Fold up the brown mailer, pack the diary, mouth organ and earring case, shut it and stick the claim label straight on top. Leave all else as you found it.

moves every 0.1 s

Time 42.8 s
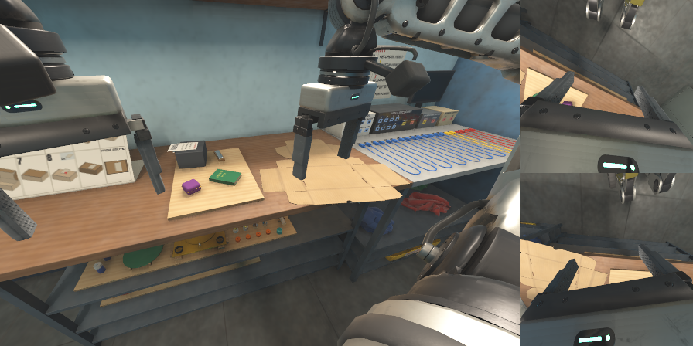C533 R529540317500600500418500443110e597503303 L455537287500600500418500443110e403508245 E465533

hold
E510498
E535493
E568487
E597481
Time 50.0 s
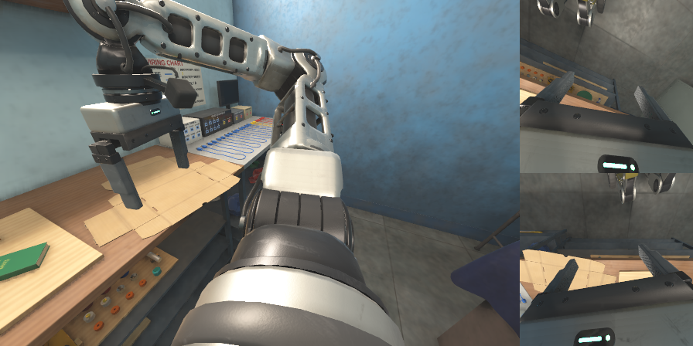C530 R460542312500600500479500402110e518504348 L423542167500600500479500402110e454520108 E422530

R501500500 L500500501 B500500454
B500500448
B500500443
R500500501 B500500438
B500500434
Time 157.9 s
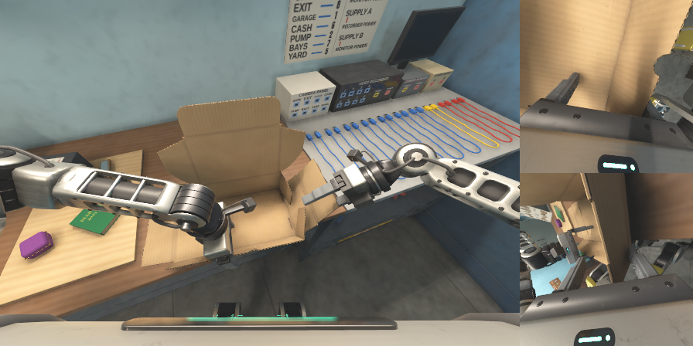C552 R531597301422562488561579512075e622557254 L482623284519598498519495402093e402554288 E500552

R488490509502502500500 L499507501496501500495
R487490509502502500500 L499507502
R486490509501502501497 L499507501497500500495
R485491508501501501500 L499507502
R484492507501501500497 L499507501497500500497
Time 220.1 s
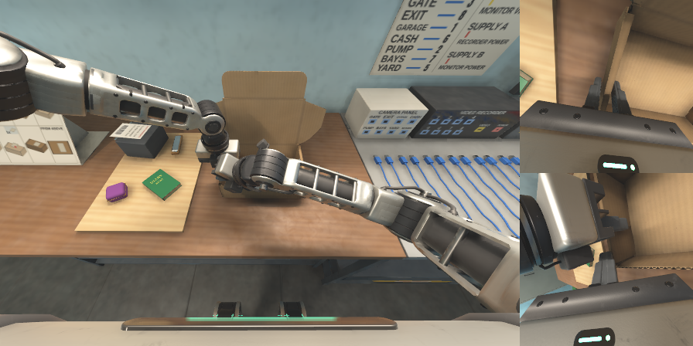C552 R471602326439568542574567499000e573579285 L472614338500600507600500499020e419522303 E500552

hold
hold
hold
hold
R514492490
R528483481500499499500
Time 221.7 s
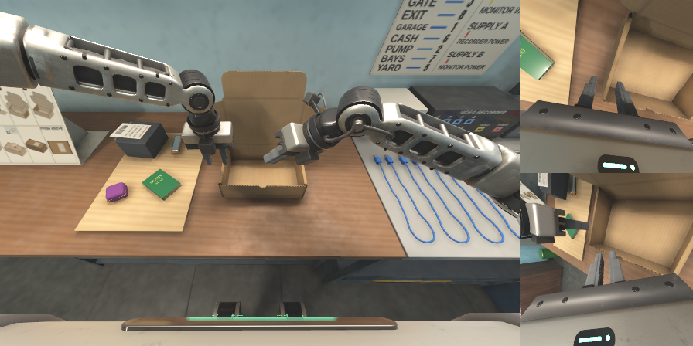C552 R507581324439576520575548545012e605554283 L469597334499600508600501506034e412511298 E500552

R529487509503484493500 L476499498502487501500
R529486509504484493504 L476499499502487501507
R529486510504484493500 L476500498501486501500
R529487511504484493503 L476501498501486501507e482505489
R529487513504484493500 L475501498502487501500e482506489
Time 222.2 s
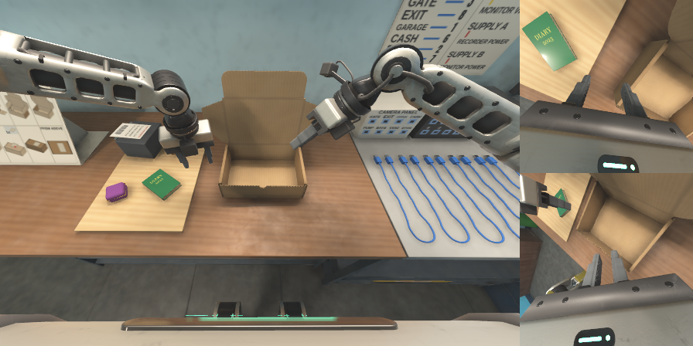C552 R524574330445583508563535570019e609546282 L455596333495599510595502531055e403511292 E500552

R529487516504484493500 L475502498502487501508e484504489
R529487517504484494500 L476504498502486501500e484507489
R529489517504484494505 L476506497502486501507e483512489
R530488517504484493500 L475507497502487501500
R530489517504484492500 L475508498501487501507
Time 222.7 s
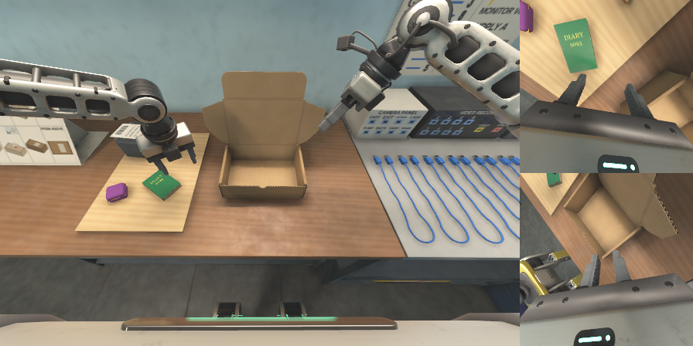C552 R540567339454589499542522588024e608540286 L442599332490599512584501555070e394516286 E500552

R530489518504484493500 L476509498501487501500
R529488518504484493504 L476509499502487502508
R529487518505484493500 L476508498502486501500
R529487518505484493500 L476508498502486501507e489509489
R530488518504485493500 L476509497502487501500e489513488
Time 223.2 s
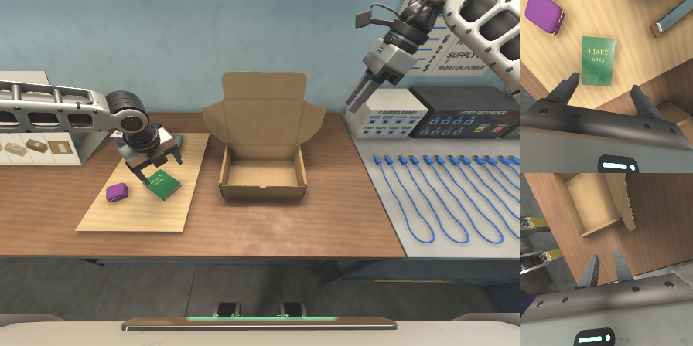C552 R557560349467594494515511598028e603533291 L428604331485598512566501575092e388519280 E500552

R528489517504486494500e492479507 L478508498501488501500e490513489
R517493510503491496500e497482503 L487505499501492501500e494508494
R506497503501497498506
hold
L500500500
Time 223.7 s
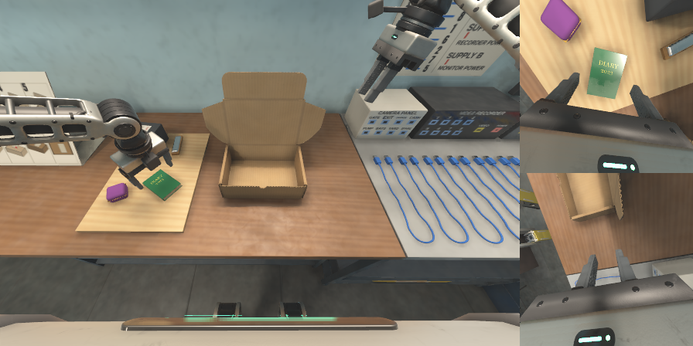C552 R565557353474596493502507600034e601527293 L422606330483598512557500582092e385523277 E500552

R499500501500500500497
hold
R500500500
hold
hold
L500513500500500500503
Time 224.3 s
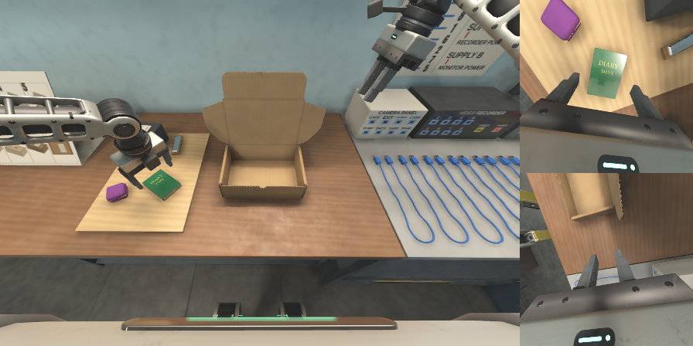C552 R565557354474596493502507600031e601527293 L422607330483598512557500582094e385523277 E500552

L500525500500500500496
L500528500
L500524500
L500518499
L500513499500500500496
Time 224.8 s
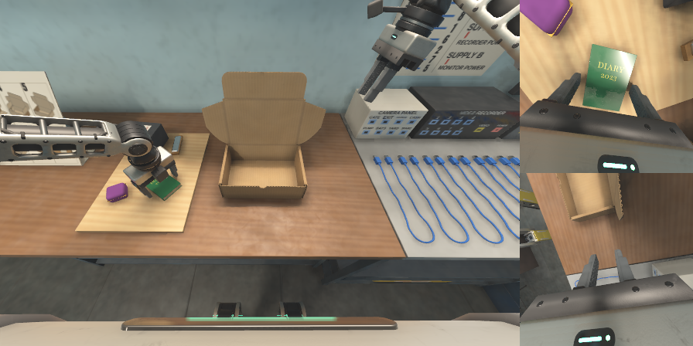C552 R565557354474596493502507600031e601527293 L422620330483598512557500582084e387529280 E500552

L500507500
L500503501
L500502501500500500478
L499502500
hold
hold
hold
L499502499500500500504
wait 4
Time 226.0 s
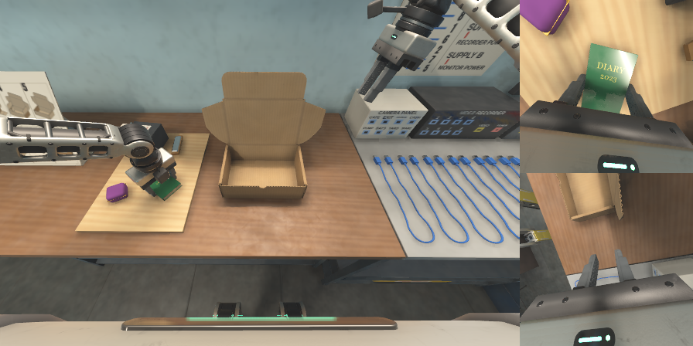C552 R565557354474596493502507600031e601527293 L422621331483598512557500582069e388530281 E500552

L499484499
L499467499
L501460501e494481491
L504462500499502500500
L513467502499506500500
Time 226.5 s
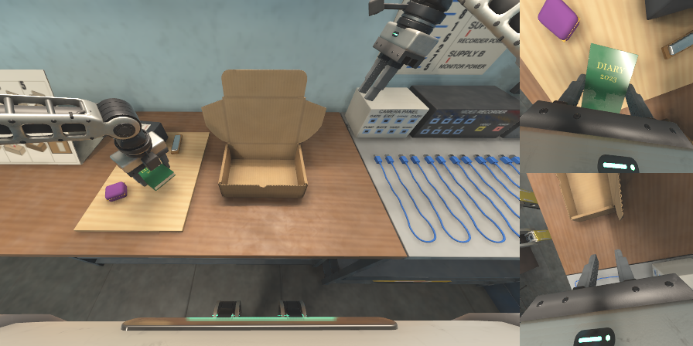C552 R565556354474596493502507600031e601527293 L423604330483598512558500581069e385521277 E500552

L524475504500510500500
L534487504500513500500
L539496505500516500500
L540499506500517500500
L540500506500516500500e522496522
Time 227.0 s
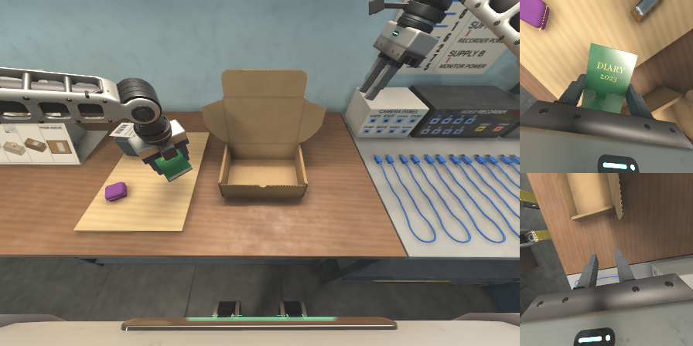C552 R565556354474596493502507600031e601527293 L441597333486598516577501564069e393519285 E500552

L540500505500516500500e524496521
L540500505500517500500e524498519
L540499505500517499500e523500517
L540498505501516499500e525500517
L540500505501516500500e526501516
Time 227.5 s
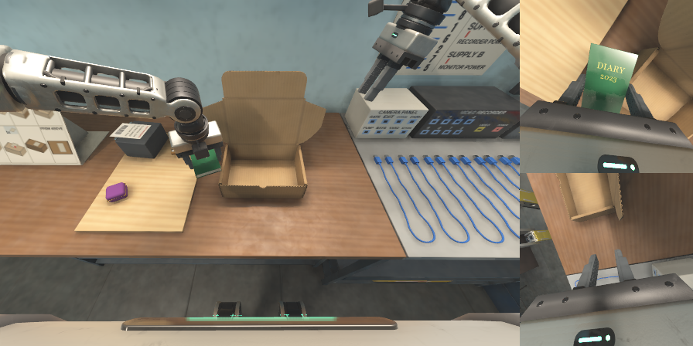C552 R565557354474596493502507600031e601527293 L461598335492598519592500539069e406518296 E500552

L540500505500517500500e528502515
L540499505500517499500e527502513
L539500506500516499500e528503512
L536507505500515500500
L531515503500513500500
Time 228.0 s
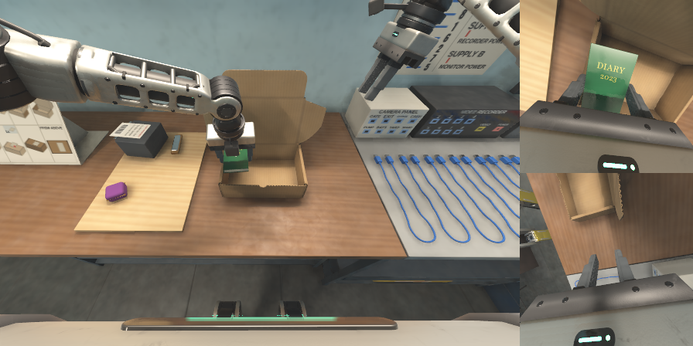C552 R565556354474596493502507600031e601527293 L485599338498598520600500506069e422520303 E500552

L519525502501508500500
L507534501
L501539500
L499538500e506520501
L500527500e507513501
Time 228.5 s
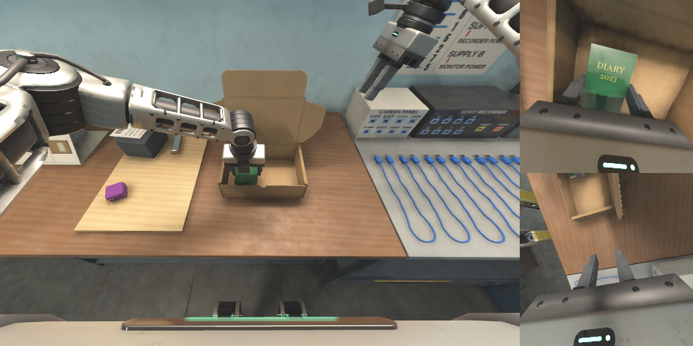C552 R565557354474596493502507600031e601527293 L490617339500598521600500499069e429531306 E500552

L500515500
L499508499
L500505499
hold
L500500500
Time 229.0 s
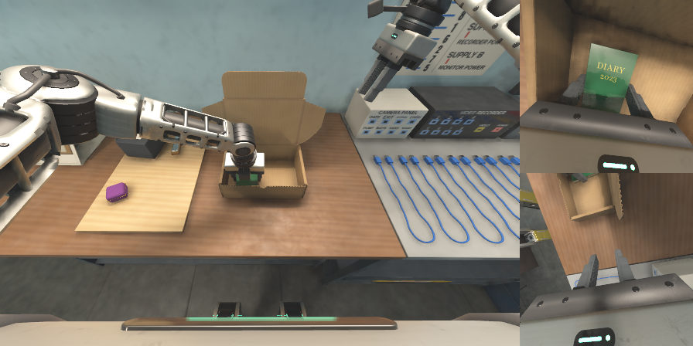C552 R565557354474596493502507600031e601527293 L490623339500598521600500499069e430534306 E500552

hold
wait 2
L500500500500500500514
L500500500500500500511
hold
hold
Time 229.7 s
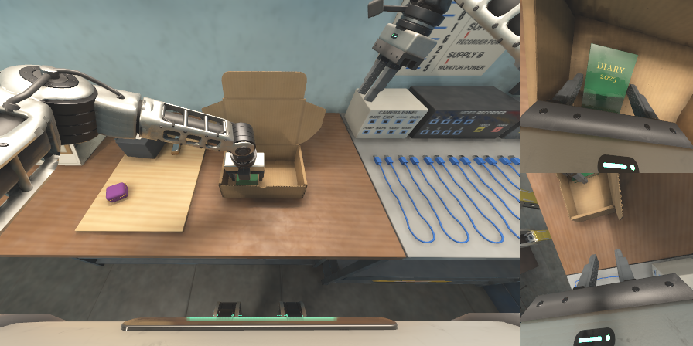C552 R565557354474596493502507600031e601527293 L490623339500598521600500499080e430534306 E500552

L500497500
L500480500
L500462500
L500455500
L497456500499501500497
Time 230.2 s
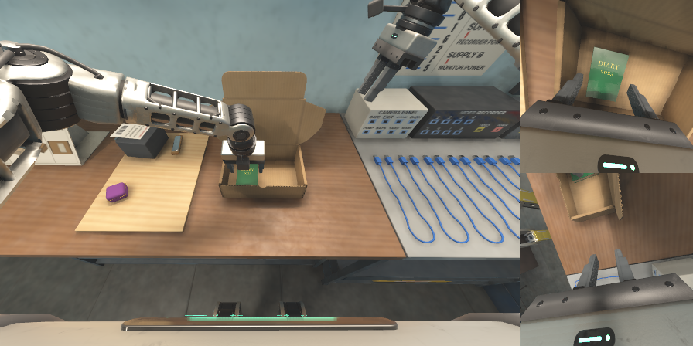C552 R565557354474596493502507600031e601527293 L490609339500598521600500499080e427527305 E500552

L486464501500502500500e481477493
L472474501500504500496e472481489
L462487502500505500500e465490486
L457496503500506500496e463497483
L455501502501507500500e464500481
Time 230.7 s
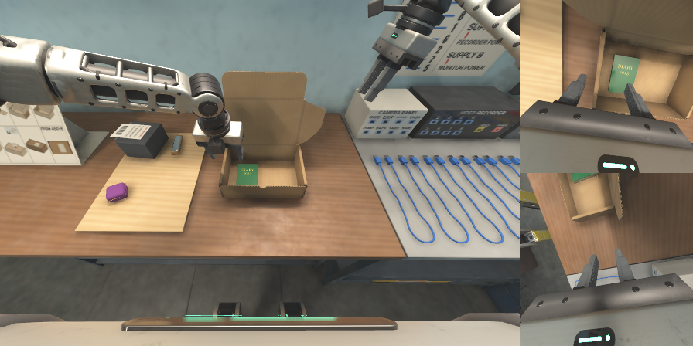C552 R565557354474596493502507600031e601527293 L476597340502598521600500492069e411519299 E500552

L455500502501507500496e464500478
L455499503501506500500e468501478
L456501504500505500496e471503478
L457502509500504500500e476503480
L458503514501501500496e481504483
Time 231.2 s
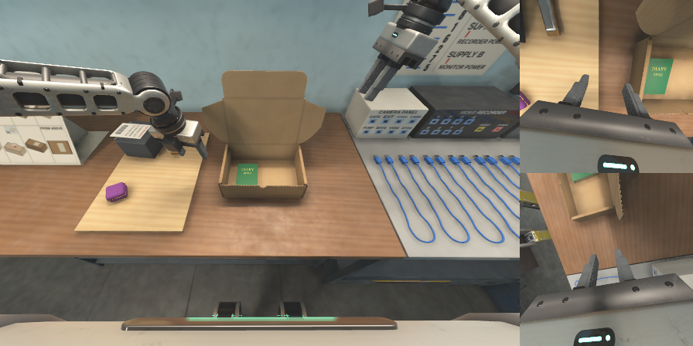C552 R565557354474596493502507600031e601527293 L449597342505597522598500480061e394520287 E500552

L461505521501498500500e489505490
L465507527501495500497
L471508533501491500500
L475508537501489501497
L478509539501488501500
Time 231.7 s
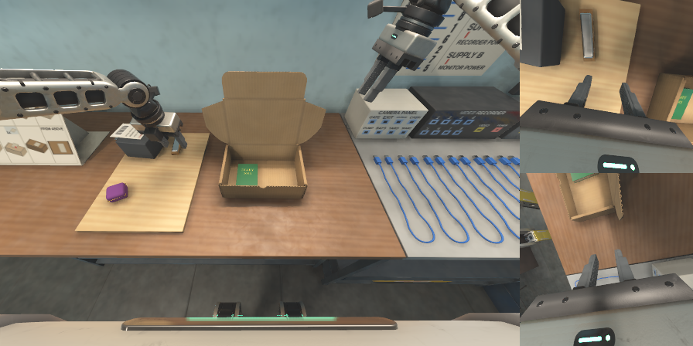C552 R565557354474596493502507600031e601527293 L432600356503597524599500489051e394524287 E500552

L479510539501488500497
L478510539501488500500
L480508537501488500500
L489505522501492500500
L497502507
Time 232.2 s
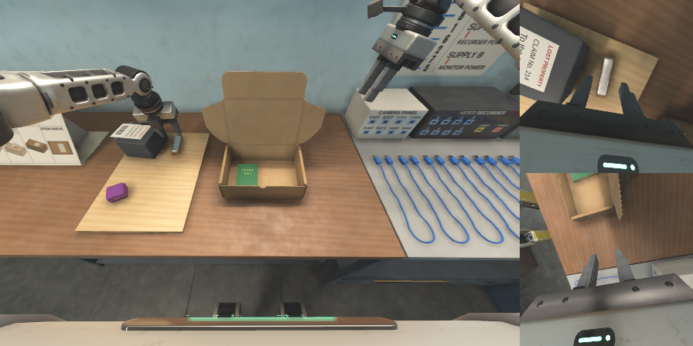C552 R565557354474596493502507600031e601527293 L420606376498597525599499512048e405531296 E500552

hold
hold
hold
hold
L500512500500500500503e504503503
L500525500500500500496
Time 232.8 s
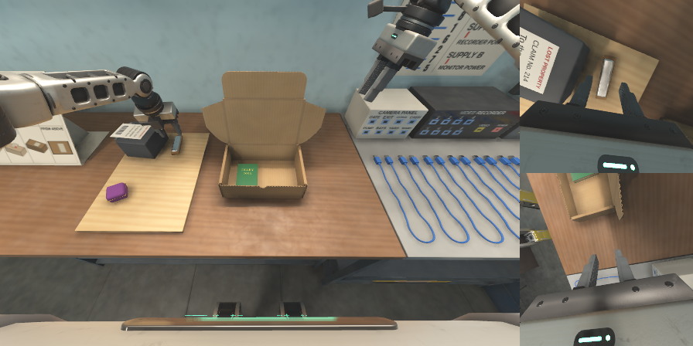C552 R565557354474596493502507600031e601527293 L420607377497597526599500512051e406531297 E500552

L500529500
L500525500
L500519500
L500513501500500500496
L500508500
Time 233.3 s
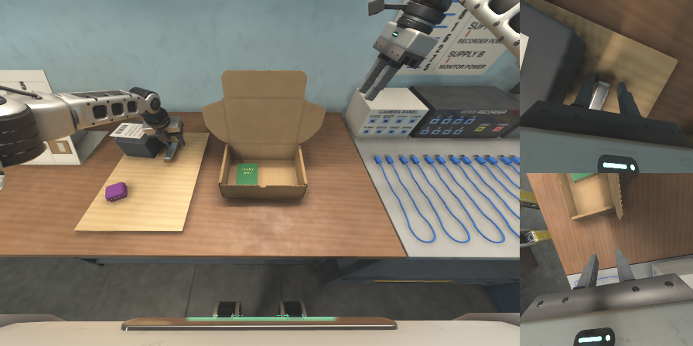C552 R565556354474596493502507600031e601527293 L420619377497597525599500512040e409539298 E500552

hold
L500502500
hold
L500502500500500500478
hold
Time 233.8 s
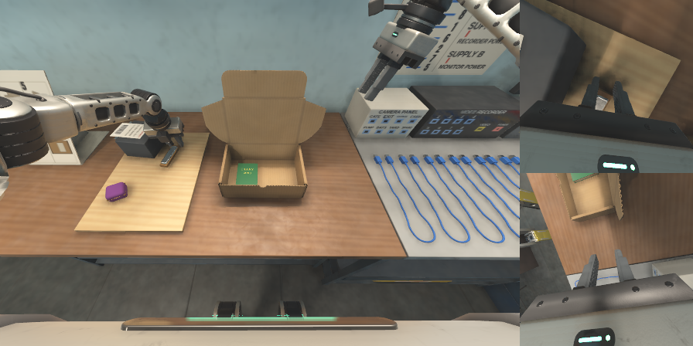C552 R565556354474596493502507600031e601527293 L420620377497597526599500512018e410539298 E500552

hold
hold
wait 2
L500492499500500500516
L500483498500501500526
L499481493499504500500
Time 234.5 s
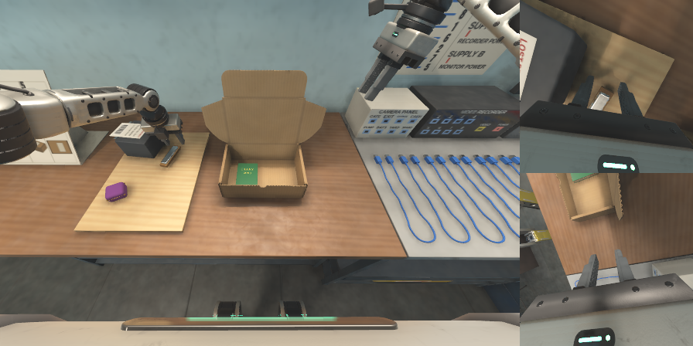C552 R565556354474596493502507600031e601527293 L420615376497597525599500511045e408537297 E500552

L500486487498508500500
L499492483497511500500e485489491
L499497480496512500503e486491491
L499500479496512500500
L499501480497512500500
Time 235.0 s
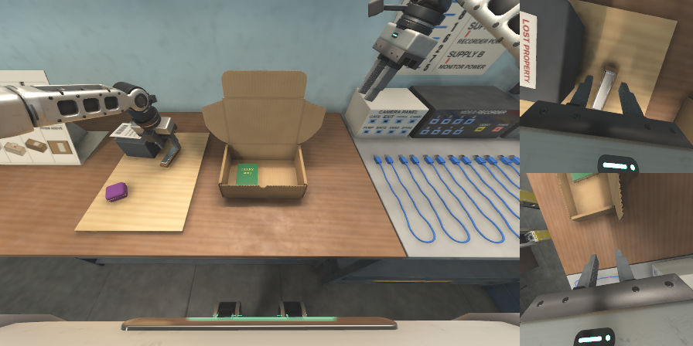C552 R565557354474596493502507600031e601527293 L420612366502598520599501489048e399532292 E500552

L499504482497511500500
L499508485497508500500
L500506492498504500500
L500502498
hold
hold
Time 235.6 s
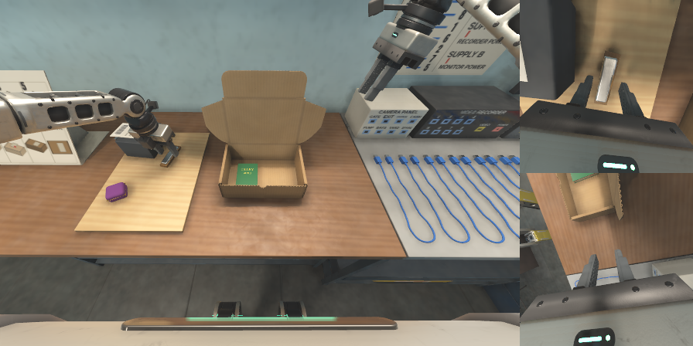C552 R565557354474596493502507600031e601527293 L419615361503599517598500480048e396532289 E500552

L500507500500500500503
L500513500500500500496
L500513500500500500496
L500510500501500500496
L500506500501500500496
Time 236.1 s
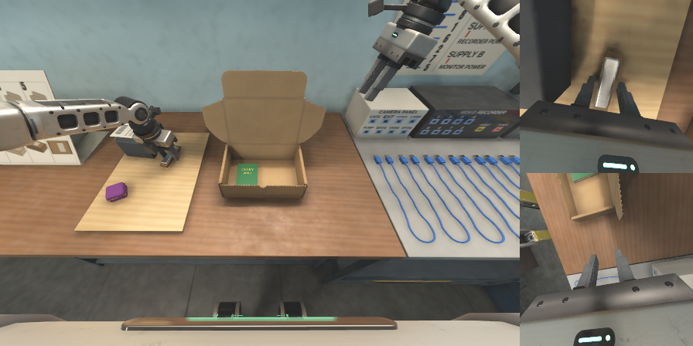C552 R565557354474596493502507600031e601527293 L419620361503598517598500480040e397535290 E500552

L500503500
L500502500499500500496
hold
hold
L500502500500500500496
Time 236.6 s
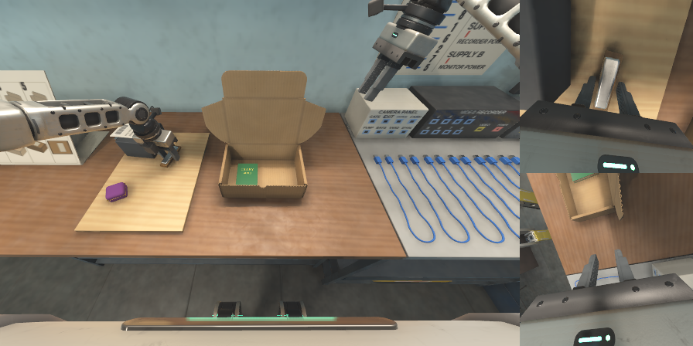C552 R565557354474596493502507600031e601527293 L419620361503599517598500480035e397535290 E500552

hold
L500502500500500500496
hold
L500502500500500500496
hold
